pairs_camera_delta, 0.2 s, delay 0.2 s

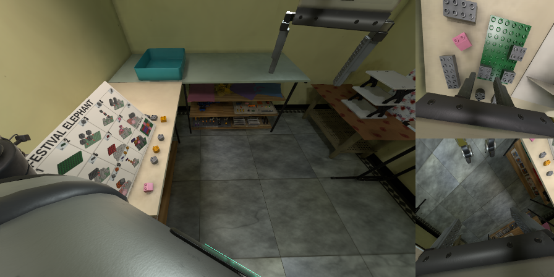R 193 -133 275, 0 64 77, -91 -32 27, 110. L -616 145 529, 0 64 77, 100 -4 4, 40. Base. Head 25 50. Camera 1345, 0 -64 -77

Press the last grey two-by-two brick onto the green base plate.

R: position x=+0 y=+0 z=+0 | L: position x=+0 y=+0 z=+0 | base forward=+57 left=+0 turn_left=+1.4
